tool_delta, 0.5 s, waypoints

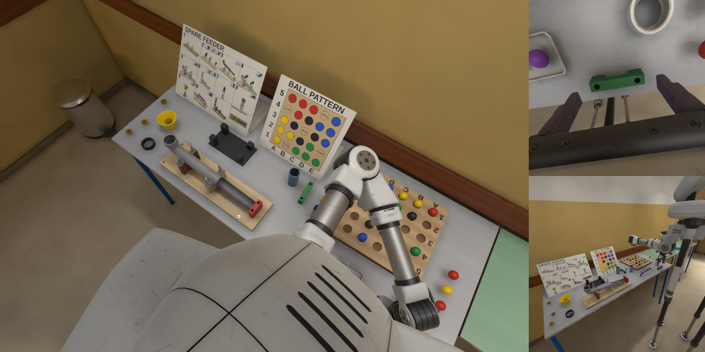R 339 940 17, 0 100 0, 84 0 -55, 110. Base. Camera 1770, -1 89 46, 100 1 0

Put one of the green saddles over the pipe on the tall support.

R496499548500500506500 B500500500
